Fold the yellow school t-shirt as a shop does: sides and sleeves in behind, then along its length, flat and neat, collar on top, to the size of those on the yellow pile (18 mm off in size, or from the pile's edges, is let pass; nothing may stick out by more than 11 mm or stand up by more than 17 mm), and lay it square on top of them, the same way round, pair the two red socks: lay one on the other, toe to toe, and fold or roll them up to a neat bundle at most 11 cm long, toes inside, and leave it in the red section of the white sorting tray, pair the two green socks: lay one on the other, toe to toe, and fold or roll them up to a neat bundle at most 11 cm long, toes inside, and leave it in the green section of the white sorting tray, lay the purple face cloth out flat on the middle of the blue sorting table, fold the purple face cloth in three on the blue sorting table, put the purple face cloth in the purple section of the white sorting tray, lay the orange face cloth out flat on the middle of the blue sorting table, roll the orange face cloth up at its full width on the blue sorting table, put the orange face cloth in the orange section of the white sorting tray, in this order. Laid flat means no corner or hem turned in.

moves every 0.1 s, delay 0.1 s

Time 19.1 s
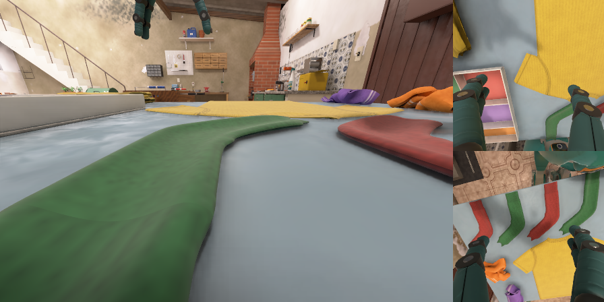C519 R559448274500600500401500516126t500425646i512574647m488574647e605402216 L472466353500600500599500484126t500575645i512426647m488426647e418441314 E509520

hold
R500498500 L500498500
R500494500e496492496 L500493500e500494499
R500488499e495485494 L500487499e500487498
R499482499501500500500e497481495 L500481499501500500500e501481497
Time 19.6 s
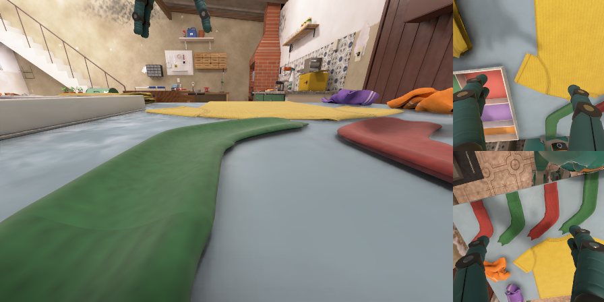C520 R559448273500600500401500516126t500425646i512574647m488574647e603401214 L472465353500600500599500484126t500575645i512426647m488426647e418440313 E509520

R500478499e498480498 L500477499e502479497
R500473499e497478498 L500472500e504476497
R500474500e497478498 L500474500e504476497
R500477500e498478498 L500476500e502477497
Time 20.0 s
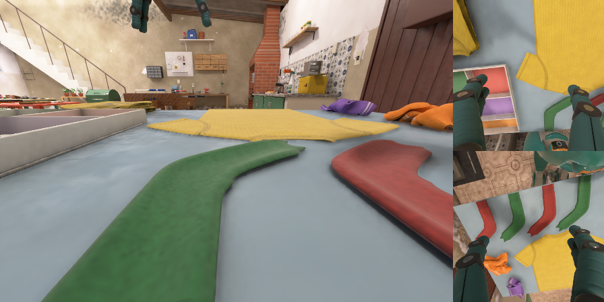C519 R558446272500600501401500516126t500425646i512574647m488574647e602401212 L472463352500600501599500484126t500575645i512426647m488426647e419439311 E509520

R500479499e498478498 L500478500e502478497
R500478499501500500500e498478497 L500477500501500500500e502478496
R500479499e498478497 L500479499e501479496
R500479499e498477497 L500478499e501478495
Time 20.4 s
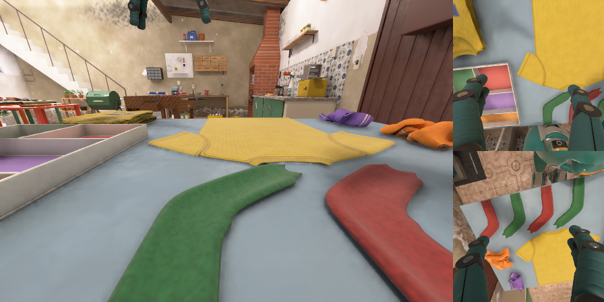C519 R558446271500600502401500516126t500425646i512574647m488574647e601402211 L471462351500600501599500484126t500575645i512426647m488426647e420440309 E509520

R500479500e498476497 L500479500e502477495
R500479500e498476497 L500478500e502476494
R500478499e498476497 L500477499e502475493
R500478499501500500500e498475496 L500477499501500500500e502475492
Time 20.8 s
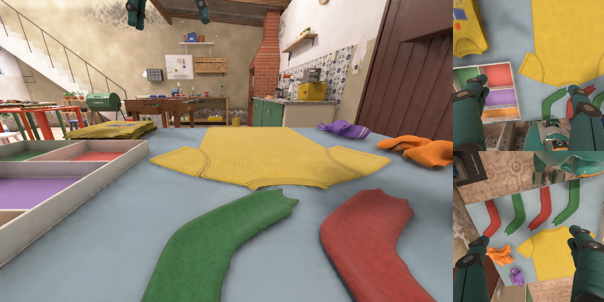C520 R558447269500600502401500516126t500425646i512574647m488574647e600401207 L471463349500600501599500484126t500575645i512426647m488426647e421438304 E509520

R500478499e498475496 L500478499e503474491
R499479499e498476497 L500479500e504475490
R500480500e498477498 L500479500e506475490
R500481500e499479499 L500482500e507476489
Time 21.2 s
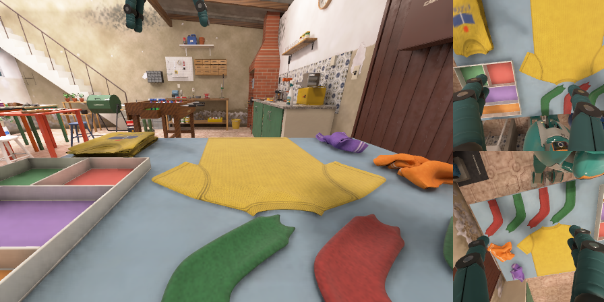C519 R558449267500600502401500516126t500425646i512574647m488574647e599402205 L471465347500600502599500484126t500575645i512426647m488426647e423439299 E509520

R500483501e500481500 L500484500e509477487
R500486502499500500500e499482501 L500488501499500500500e512479486
R501491503e498484502 L501494502e515483486
R501499504499500500500e500493505 L501503504499500500500e513493492
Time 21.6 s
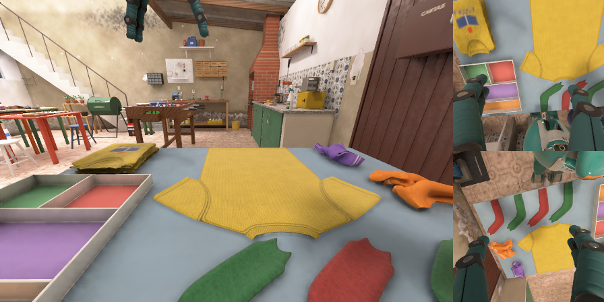C519 R558455267500600501401500516126t500425646i512574647m488574647e598407204 L471472347500600501599500484126t500575645i512426647m488426647e428442292 E509520

R501502504499500500500 L500506503499500500500
hold
R500498500
L500493499501500500500
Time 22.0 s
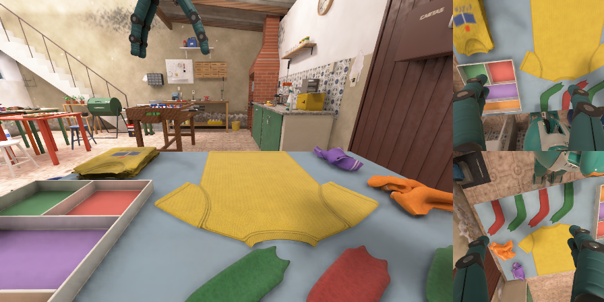C520 R558458268500600500401500516126t500425646i512574647m488574647e598408206 L471476348500600500599500484126t500575645i512426647m488426647e429444292 E509520

hold
E500507
E500525
E500544
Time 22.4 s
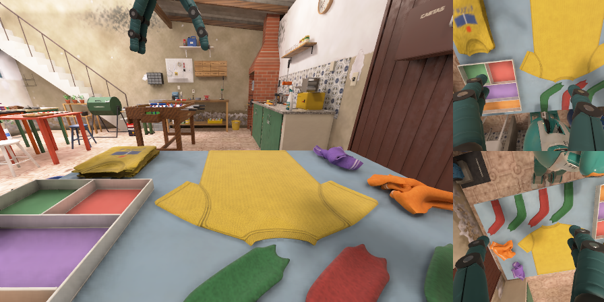C521 R558457268500600500401500516126t500425646i512574647m488574647e598407206 L471475348500600500599500484126t500575645i512426647m488426647e430443292 E509521

E500549
E500536
hold
hold
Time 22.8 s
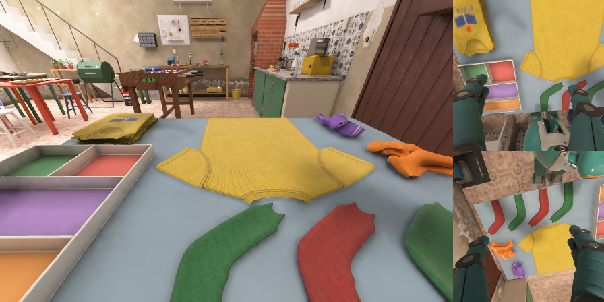C531 R558453269500600500401500516126t500425646i512574647m488574647e598403207 L471471349500600500599500484126t500575645i512426647m488426647e430439293 E509531

hold
hold
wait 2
E503500
E521498
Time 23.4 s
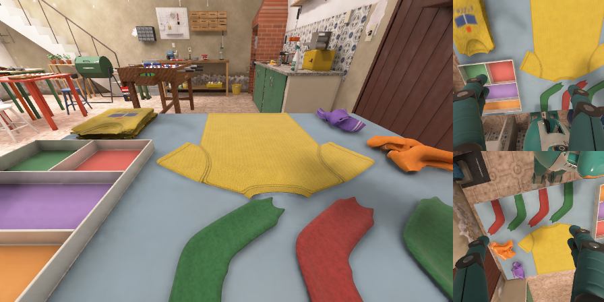C531 R558453269500600500401500516126t500425646i512574647m488574647e598403206 L471470349500600500599500484126t500575645i512426647m488426647e430439293 E509532

E551496
E584493
E607492
E612491
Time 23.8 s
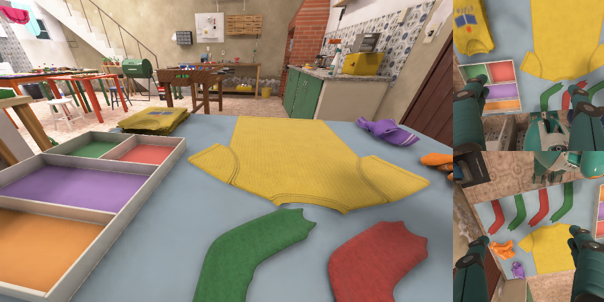C530 R567453251500600500410500544126t500425646i512574647m488574647e588404179 L507471352500600500590500456126t500575645i512426647m488426647e451440310 E526530

E597492
E565495
hold
hold
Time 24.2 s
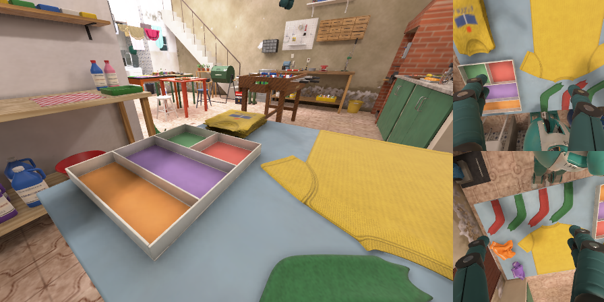C528 R571454226500600500430500571126t500425646i512574647m488574647e567404152 L548471342500600500570500429126t500575645i512426647m488426647e482440321 E545529

hold
hold
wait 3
B499501500
B498503501
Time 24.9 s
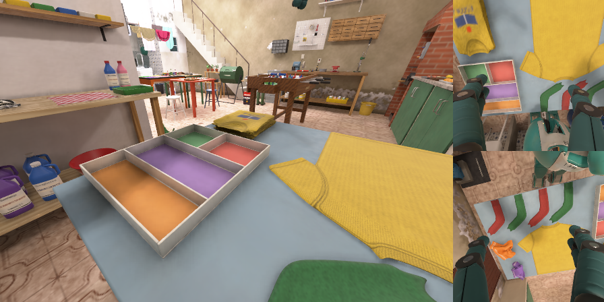C528 R571454225500600500431500572126t500425646i512574647m488574647e566404151 L549471341500600500569500428126t500575645i512426647m488426647e483440321 E546529

B497506501
B496510502
B494513503
B492515503
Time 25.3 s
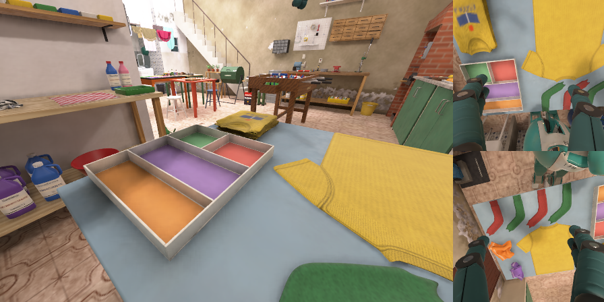C528 R571454225500600500431500572126t500425646i512574647m488574647e566404151 L549471341500600500569500428126t500575645i512426647m488426647e483440321 E546529

B491517503
B490520504
B489522505
B488525505
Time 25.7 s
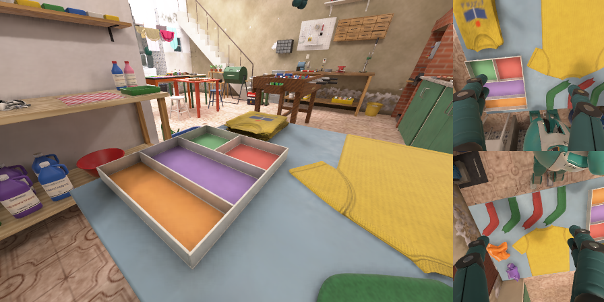C528 R571454225500600500431500572126t500425646i512574647m488574647e567404151 L549471341500600500569500428126t500575645i512426647m488426647e484440321 E546529

B486527506
B485529506
B484531506
B484533507
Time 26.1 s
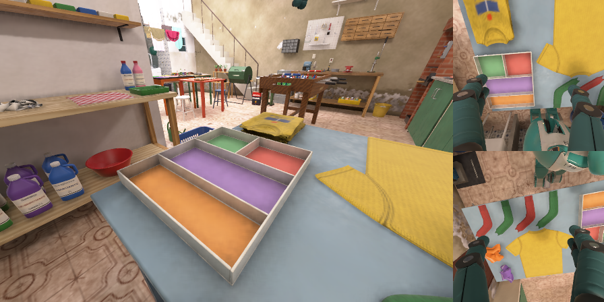C528 R571454225500600500431500572126t500425646i512574647m488574647e566404151 L549471341500600500569500428126t500575645i512426647m488426647e483440321 E546529

B483534507
B482536507
B481537508
B480538508
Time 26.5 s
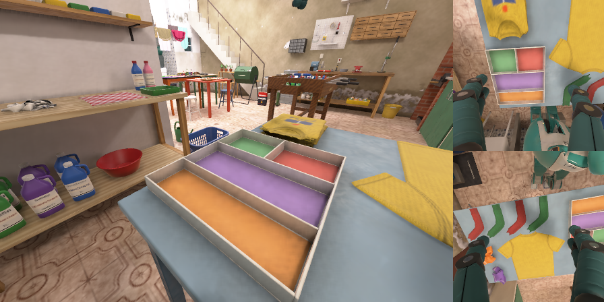C528 R571454225500600500431500572126t500425646i512574647m488574647e566404151 L549471341500600500569500428126t500575645i512426647m488426647e483440321 E546529

B480539508
B480540508
B480540509
B480540509
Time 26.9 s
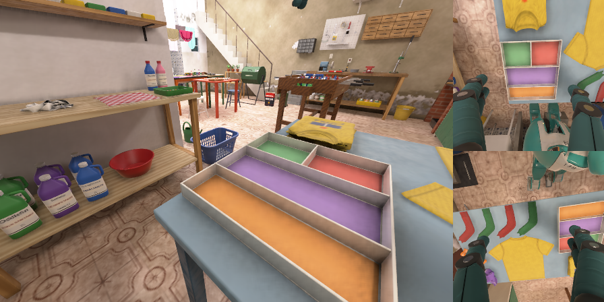C528 R571454225500600500431500572126t500425646i512574647m488574647e566404151 L549471341500600500569500428126t500575645i512426647m488426647e483440321 E546529

B480540508
B480539508
B480539508
B480539508
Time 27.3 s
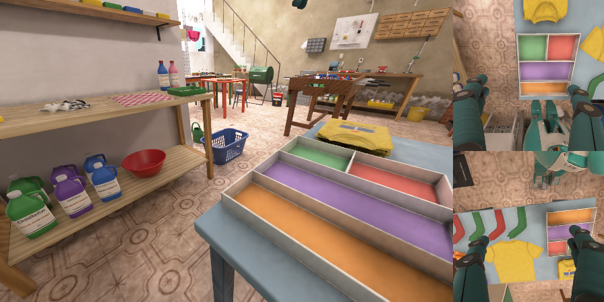C528 R571454225500600500431500572126t500425646i512574647m488574647e566404151 L549471341500600500569500428126t500575645i512426647m488426647e483440321 E546529

B480538508
B481538508
B482536507
B482534507
